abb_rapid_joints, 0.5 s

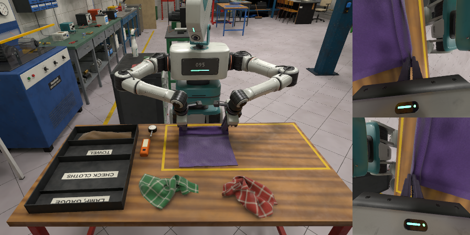R joints 91 30 -97 98 -63 89 -22, 342 -89 872, -45 10 -89, 89 -1 -45, 5. L joints 92 35 -98 100 -63 90 -27, 345 120 872, -45 -9 -89, -89 1 45, 7. Torso joints 309. Base. Camera 1299 -106 1535, -85 -2 -53, -1 100 -2
T_ROB_R: MoveAbsJ [91.3,30.5,-97.4,98.2,-62.9,88.7,-22.3], vmax, fine, tool0;
T_ROB_R: g_MoveTo 4.6;
T_ROB_L: MoveAbsJ [91.9,35.1,-98.1,99.7,-63.4,90.0,-26.5], vmax, fine, tool0;
T_ROB_L: g_MoveTo 7.4;
Set_torso [309.0];
Set_base [0.0,0.0,0.0];

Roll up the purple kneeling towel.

T_ROB_R: MoveAbsJ [85.4,19.7,-97.9,69.7,-55.4,102.0,-36.3], vmax, fine, tool0;
T_ROB_R: g_MoveTo 0.0;
T_ROB_L: MoveAbsJ [85.9,23.4,-98.9,70.9,-56.0,103.5,-40.1], vmax, fine, tool0;
T_ROB_L: g_MoveTo 4.2;
